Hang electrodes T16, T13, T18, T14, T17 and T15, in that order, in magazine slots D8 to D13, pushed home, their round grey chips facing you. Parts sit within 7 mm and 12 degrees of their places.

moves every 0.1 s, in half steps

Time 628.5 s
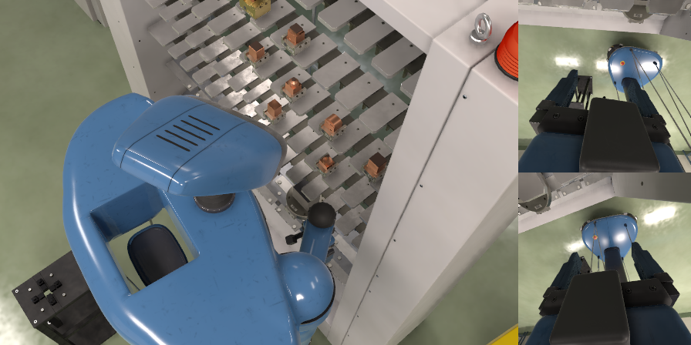C560 R530907414500600500552500415094e509874341 L477907485500600500552500415094e446873416

hold
B498501500
B493504502
B487508504
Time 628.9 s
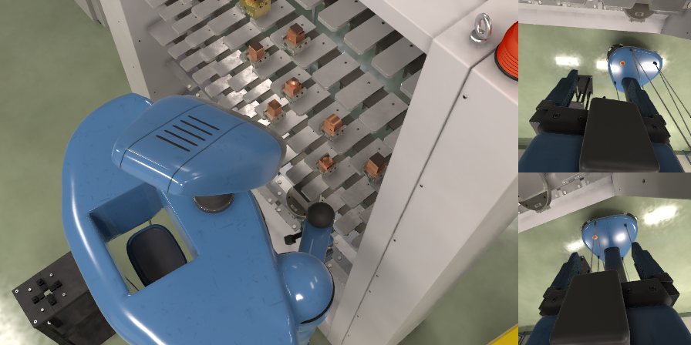C560 R528908414500600500553501415094e508874341 L475907485500600500552500415094e445873416

B481513505
B475516506
B469519508
B465522509
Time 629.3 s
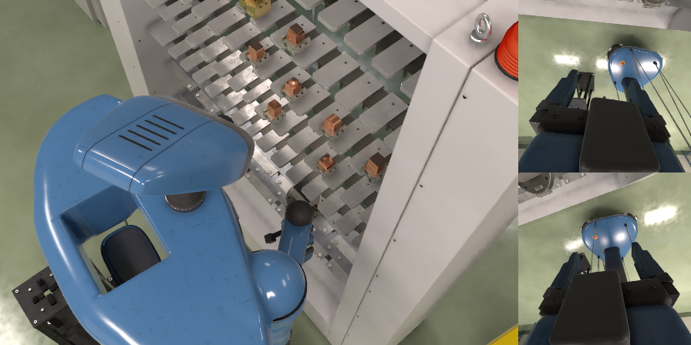C560 R512907416500600500554500416094e495874342 L458907486500600500554500416094e431873416

B462525510
B459526511
B457526511
B457527511
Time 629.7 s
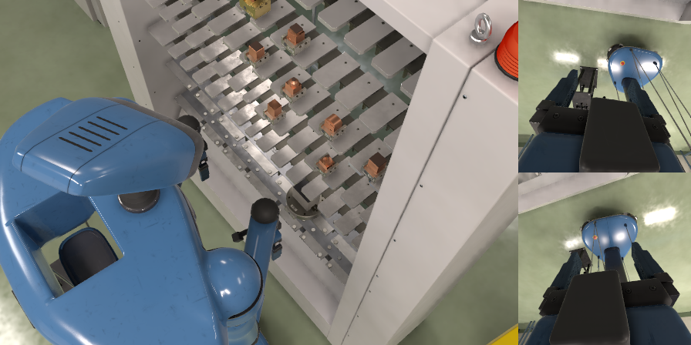C560 R489907417500600500557500418094e475874343 L432907486500600500557500418094e408873415

B457527511
B458526511
B460525511
B464523510
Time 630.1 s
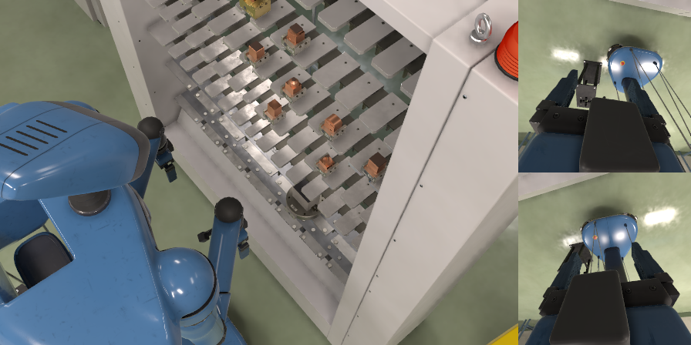C560 R465907418500600500560500420094e454874344 L406907485500600500560500420094e384873413

B468521508
B472518507
B477514506
B484510505
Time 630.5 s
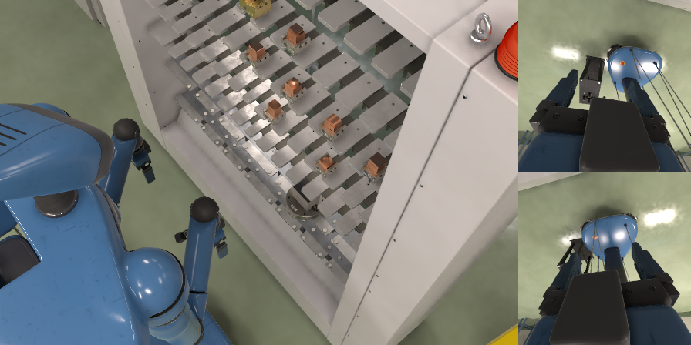C560 R450907419500600500562500421094e439874344 L389907484501600500561500421094e368873411

B490507503
hold
hold
hold
